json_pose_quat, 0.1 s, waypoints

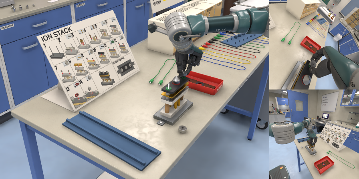R 439 -425 145, 2 1 -100, -17 -99 -1, 18, tips 14 31 124, 24 64 126, 6 64 125, -10 43 56, -22 41 51. Base. Camera 167 528 636, 38 -78 -50, -90 -44 0
{"arm": {"position": [0.439, -0.425, 0.145], "rotation": [0.006, -0.996, 0.084, -0.008], "gripper": 0.018, "thumb": [0.014, 0.031, 0.124], "index": [0.024, 0.064, 0.126], "middle": [0.006, 0.064, 0.125], "ring": [-0.010, 0.043, 0.056], "little": [-0.022, 0.041, 0.051]}, "base": [0.000, 0.000, 0.000]}

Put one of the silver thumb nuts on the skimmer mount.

{"arm": {"position": [0.439, -0.424, 0.144], "rotation": [0.005, -0.976, 0.219, -0.003], "gripper": 0.004, "thumb": [0.017, 0.046, 0.119], "index": [0.022, 0.055, 0.122], "middle": [0.006, 0.057, 0.123], "little": [-0.021, 0.040, 0.052]}}
